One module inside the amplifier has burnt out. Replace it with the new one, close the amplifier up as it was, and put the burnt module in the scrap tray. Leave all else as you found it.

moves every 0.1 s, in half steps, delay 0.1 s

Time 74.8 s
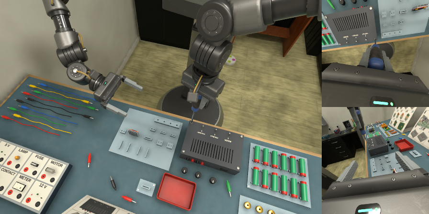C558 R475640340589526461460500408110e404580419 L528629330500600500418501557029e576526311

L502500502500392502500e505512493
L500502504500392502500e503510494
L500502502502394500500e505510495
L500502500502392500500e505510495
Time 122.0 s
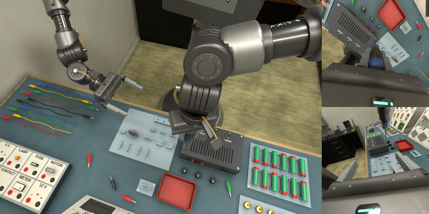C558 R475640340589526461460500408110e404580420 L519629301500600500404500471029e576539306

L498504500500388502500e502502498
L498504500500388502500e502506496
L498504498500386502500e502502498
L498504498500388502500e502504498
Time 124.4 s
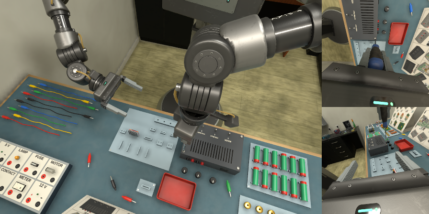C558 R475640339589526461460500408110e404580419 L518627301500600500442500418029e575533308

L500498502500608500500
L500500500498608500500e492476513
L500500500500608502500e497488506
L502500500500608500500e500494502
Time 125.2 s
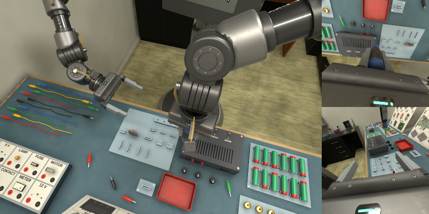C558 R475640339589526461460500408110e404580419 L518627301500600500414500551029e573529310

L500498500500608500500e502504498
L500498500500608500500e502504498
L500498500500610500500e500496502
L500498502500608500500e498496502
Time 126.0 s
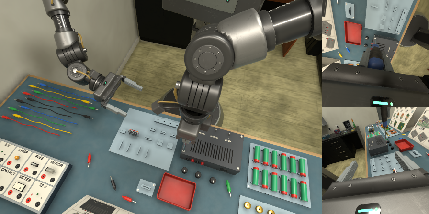C558 R475640340589526461460500408110e404580419 L518627301500600500543500590029e573529310

L500498502500564500500e502504498
L500498500500536500500
hold
hold
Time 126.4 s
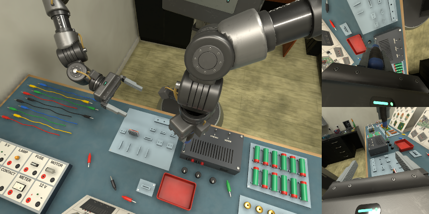C558 R475640339589526461460500408110e404580419 L518627301500600500579500561029e573529310

hold
L500502502
L500506502
L502508502
L502508500
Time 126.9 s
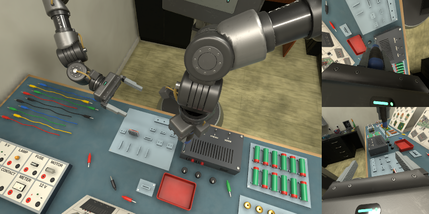C558 R475640339589526461460500408110e404580419 L518628301500600500580500560029e573529310

L500506500
L498504500500498500500
L500502500500480500500
L500502500500458502500
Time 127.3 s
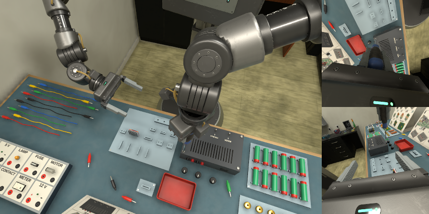C558 R475640340589526461460500408110e404580419 L518629301500600500580500560029e573530310

L500502500500428502500
L500502500500406500500
L500502500500394500500
L500504500500390502500
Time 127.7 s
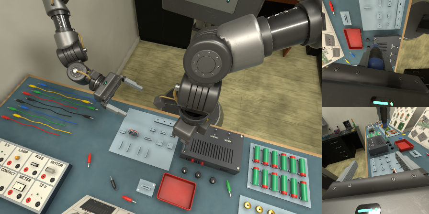C558 R475640340589526461460500408110e404580419 L518629301500600500547500588029e574533308

L500504500500390502500
L500504500502392502500
L500504500502392502500e505520493
L500504500502390502500e503514494
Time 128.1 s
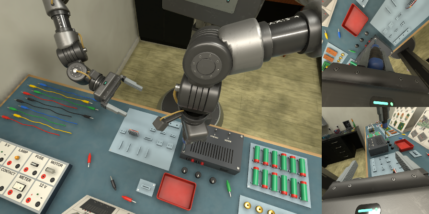C558 R475640340589526461460500408110e404580419 L518629301500600499476501597029e575537306

L498504502500390500500e500502500
L498504502500390500500e500506498
L498504500500392500500e500502500
L500504498502392502500e502502498
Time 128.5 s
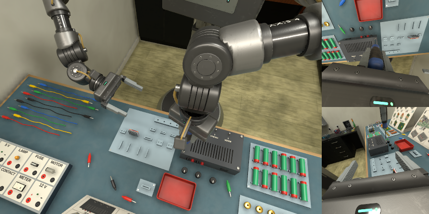C558 R475640340589526461460500408110e404580419 L518629301501600499416501554029e575538306

L500504498502390502500e504506497
L498504500500392502500e502500500
L498504500500392500500e500502500
L498504500500392500500e500506498
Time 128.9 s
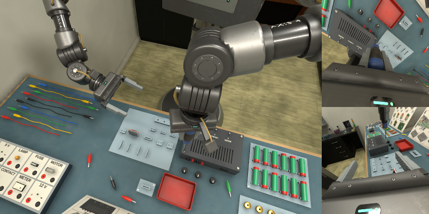C558 R475640340589526461460500408110e404580419 L519629301500600500401500484029e576538306

L498504500500392502500e500502498
L498504500500390502500e502504498
L498504500500390502500e502502500
L498504498500390502500e502502500
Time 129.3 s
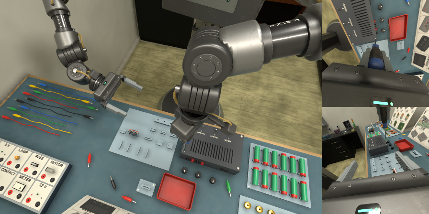C558 R475640340589526461460500408110e404580419 L518629301501600500438500422029e575538306

L498504498500392502500e504506497
L498504500500390502500e502502498
L498504500500390502500e502502498
L498504500500394502500e502506498
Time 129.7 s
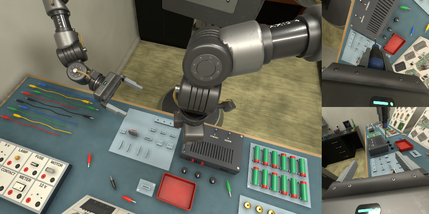C558 R475639340589526461460500408110e404580420 L518629301501600500507500400029e576539306

L498504500500412502500e502502498
L500504498500434502500e502496500
L500500500500464502500
L498496500
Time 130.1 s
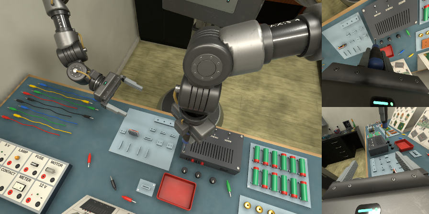C558 R475639340589526461460500408110e404580419 L518629301500600500563500422029e576538306

L498492500500498500500
L498488500500502500500
L498490502498520502500
L500496502500542500500
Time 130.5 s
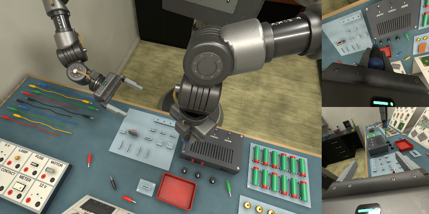C558 R475640339589526461460500408110e404580419 L518628301500600500567500426029e576537306

L500498500500572500500
L500498498500594500500
L500498500500606500500
L500500500500608500500
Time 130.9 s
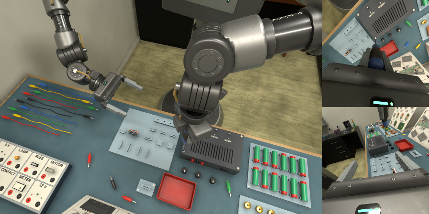C558 R475640339589526461460500408110e404580419 L518627301500600500530500404029e575535307

L500500500500608500500
L502498500500608500500
L502498500500608500500e493474511
L502498500500608500500e492474513
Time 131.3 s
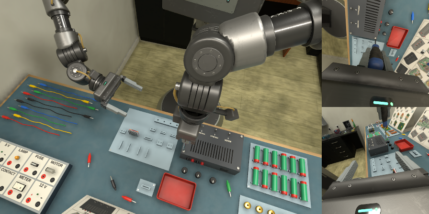C558 R475640339589526461460500408110e404580419 L518627301500600500458500409029e575532308

L500498500498608500500e493480511
L502500502500610500500e500496502
L500498500500608500500
L502500500500608500500e502502498
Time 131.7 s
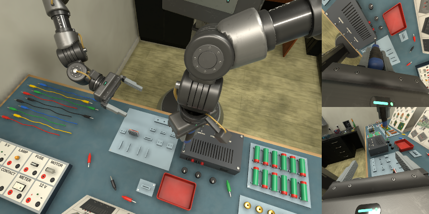C558 R475640340589526461460500408110e404580419 L518627301500600500408500462029e573529310

L500500500500608500500e500498500
L500500502500608500500e502502498
L500498500500610500500e500498500
L500498500500608500500e502498502
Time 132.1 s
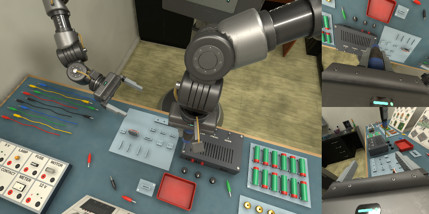C558 R475640339589526461460500408110e404580419 L518627301500600500406500534029e573529310

L500498500500608500500e502500500
L500500500500608500500
L500500500500608500500e500502498
L500500500500608500500e498498502
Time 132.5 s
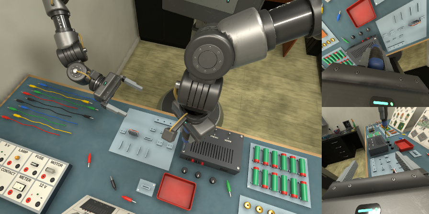C558 R475640339589526461460500408110e404580419 L518627301500600500445500584029e573528310

L498500502500608500500e500502500
L500498500500608500500
L500498500502608500500e500496500
L502498500500604500500e500498500
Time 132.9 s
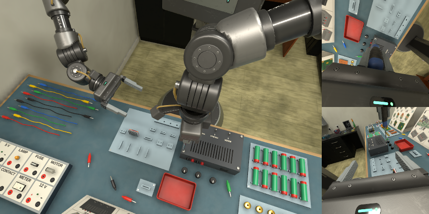C558 R475640339589526461460500408110e404580420 L518627301500600500517500599029e573528311

L502500500500588500500e505508495
L500500500500564500500e502508496
L500500500500538500500e500506498
hold
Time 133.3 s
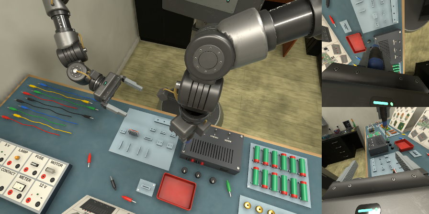C558 R475640340589526461460500408110e404580419 L518627301500600500576500565029e573529310

hold
hold
L500498500
L500500500
L500504500
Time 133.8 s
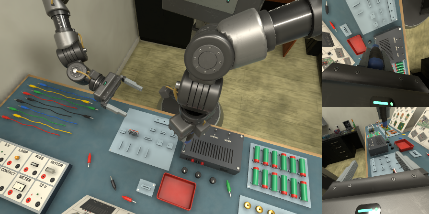C558 R475640339589526461460500408110e404580420 L518627301500600500580500560029e573529310

L502508502
L502510502
L502508500
L498504498
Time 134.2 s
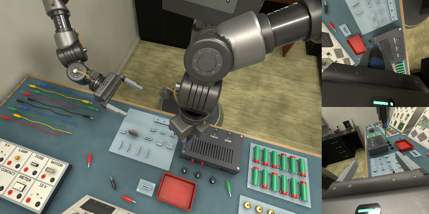C558 R475640339589526461460500408110e404580420 L518629301500600500580500560029e573530310

L498504498500490500500
L500504500500470500500
L500504500500442502500
L500504500500416502500
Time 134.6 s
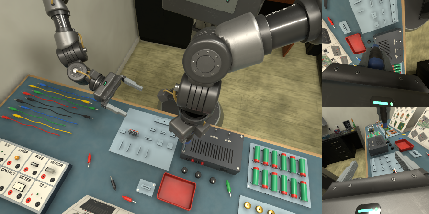C558 R475640340589526461460500408110e404580419 L518629301501600500572500570029e573531310

L500504500500398502500
L500502500500392500500
L500502500500390502500
L500504500500388502500
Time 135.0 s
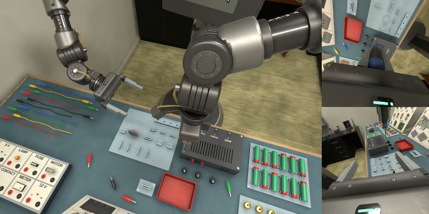C558 R475640340589526461460500408110e404580419 L518629301500600500522500598029e574534308

L500502500500388502500e505520493
L498502500502392502500e503518494
L498502500502392502500e500506498
L498504502500392500500e500502498
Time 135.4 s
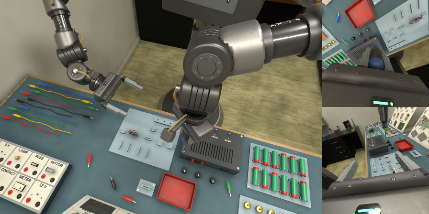C558 R475640340589526461460500408110e404580420 L518628301500600500442500581029e576538306

L498504502500392502500e500506498
L498504500500392502500e500502500
L498504500502392502500e502506498
L498504500500392502500e502504498
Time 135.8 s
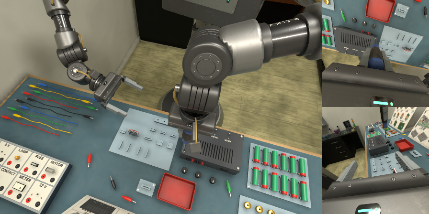C558 R475640340589526461460500408110e404580419 L518628301501600500402501521029e575538306

L498504502500390502500e502502498
L500504502500390502500e504506497
L498504502500392502500e502502498
L498504500502392502500e504502498
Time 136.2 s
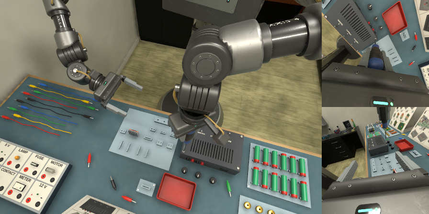C558 R475639340589526461460500408110e404580419 L518628302501600499414500449029e575538306

L498504500502392502500e504506497
L498504500500390502500e504502498
L498504500500392502500e502504498
L498504500500392502500e504504498
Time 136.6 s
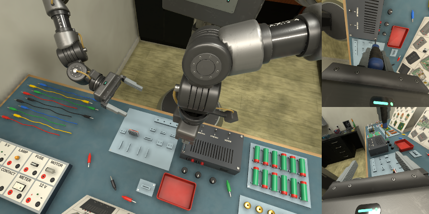C558 R475640340589526461460500408110e404580419 L518628301501600500471500404029e575538306

L498504500500392502500e502502498
L500504498500390502500e504506497
L500504498500404502500e504504497
L498504498500422502500e502498500
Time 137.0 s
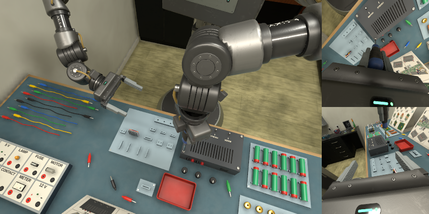C558 R475639340589526461460500408110e404580419 L518628302501600500535500406029e575538306

L498502500500448502500e500494502
L498498500
L500492500500494502500
L500488500
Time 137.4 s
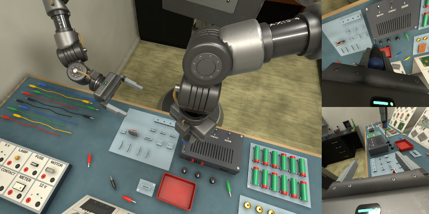C558 R475640340589526461460500408110e404580419 L518628301501600500568500426029e575538306

L500490500500510502500
L500494500500530500500
L500498500500558500500
L498498500500584500500
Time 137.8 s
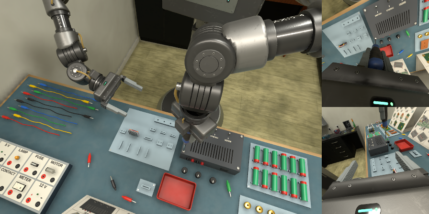C558 R475640340589526461460500408110e404580419 L518627301500600500558500418029e576537306

L500500500500600500500
L500498500498608500500
L502500502498608500500
L500498502500608500500
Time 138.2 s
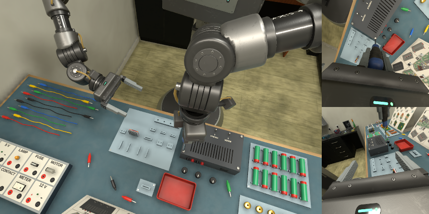C558 R475640339589526461460500408110e404580419 L518627301500600500503500400029e575534307

L500500500500608500500e491478511
L500500500500608500500e490474513
L500498500500608500500e490476513
L500498500500608500500e495490505
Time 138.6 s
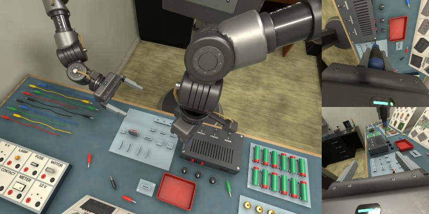C558 R475640339589526461460500408110e404580419 L518627301500600500428500431029e574530309

L500498500500608500500e500496502
L500500500500608500500
L500500500500608500500e500500500
L500498500500608500500
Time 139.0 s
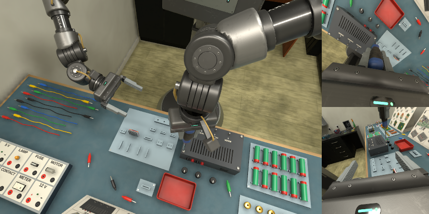C558 R475640339589526461460500408110e404580419 L518627301500600500400500497029e573528310

L500498500500608502500e504506497
L502498500500608502500e502498500
L502500502500610500500e502504498
L502500500500610500500e498498502
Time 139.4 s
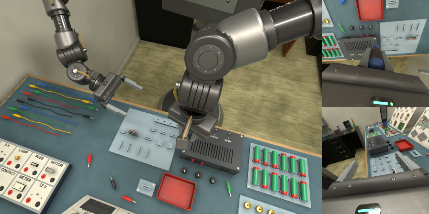C558 R475640339589526461460500408110e404580419 L518627301500600500424500565029e573529310

L500500502500610500500e498502500
L500500500500608500500e500500500
L500500500500608500500e498498502
L500500498500608500500e500502498
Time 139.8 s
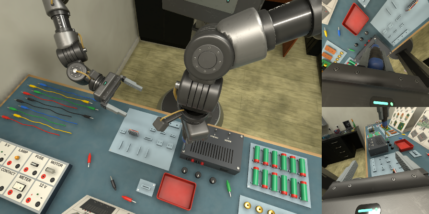C558 R475640339589526461460500408110e404580420 L518627301500600500489500599029e573528310

L500498500500608500500e500498500
L500500500500608500500e500498500
L502500500500596500500e502498502
L502498500500578500500e504506497
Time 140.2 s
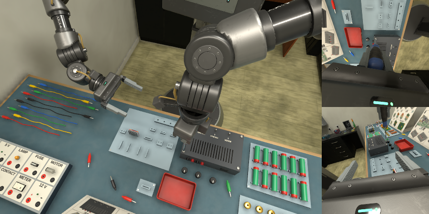C558 R475640339589526461460500408110e404580419 L518627301500600500558500581029e573528310

L502500502500550500500
L502500500500524500500
hold
hold
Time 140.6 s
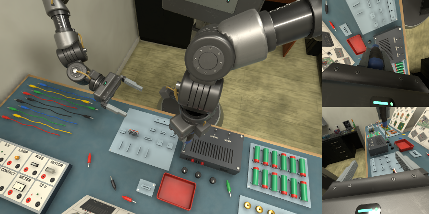C558 R475640339589526461460500408110e404580419 L518627301500600500580500560029e573529310

L500498502500500500500
hold
L500502500
L500506500
L500508500
L500506502
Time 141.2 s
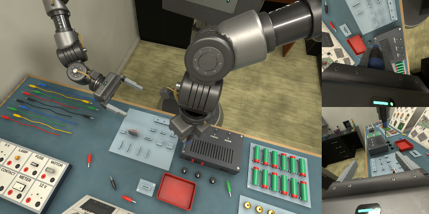C558 R475640340589526461460500408110e404580419 L518628301500600500580500560029e573529310

L500506500
L500504500500498500500
L500504500500480500500
L500504500500456500500
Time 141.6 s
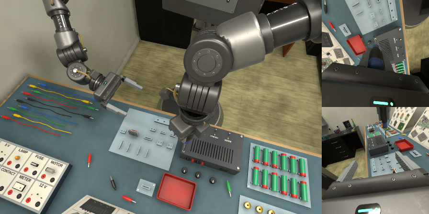C558 R475640340589526461460500408110e404580419 L518628301500600500579500561029e573530310

L500504500500428502500
L500504498500406502500
L500504500500394502500
R500500500 L500504500502392500500
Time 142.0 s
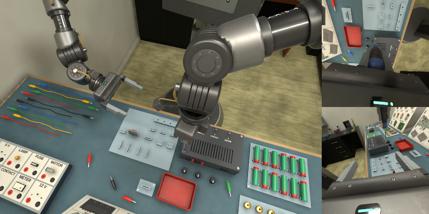C558 R475640340589526461460500408110e404580419 L518628301500600500539500592029e574533308

L500504500500390500500
L500504498502390502500
L500504500500390502500e509520491
L500506500500390502500e505514495
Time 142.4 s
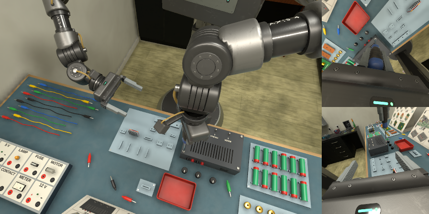C558 R475640340589526461460500408110e404580420 L518628301500600500467500594029e575537306

L500504502500392500500e500502500
L500504502500390500500e502506498
L500504500500390500500e500502500
L500504500502390502500e500500500
